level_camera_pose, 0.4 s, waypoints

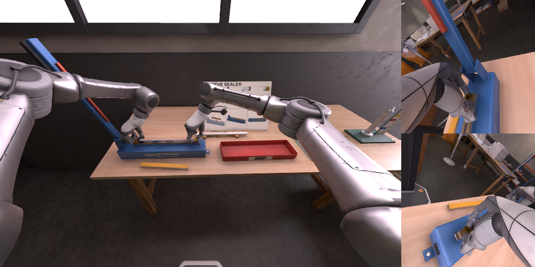R -24 460 494, -1 100 1, -81 0 -59, 3, tips 18 38 122, 21 66 124, 7 48 68, -11 47 60. L -322 461 481, 0 100 0, 80 0 60, 4, tips 17 -36 122, 19 -65 123, 7 -48 68, -11 -47 60. Base. Head 0 40. Camera 551, 0 65 76, 100 0 0
R494615374499600501419500441003t500500500i500500500m500500500r500500500 L420615370500600500580500560004t500500500i500500500m500500500r500500500 B500500500 E500500

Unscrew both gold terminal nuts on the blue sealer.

R494615373500600500455500411000t501512496i501485493 L420615370500600500545500589000t501485495i502515493
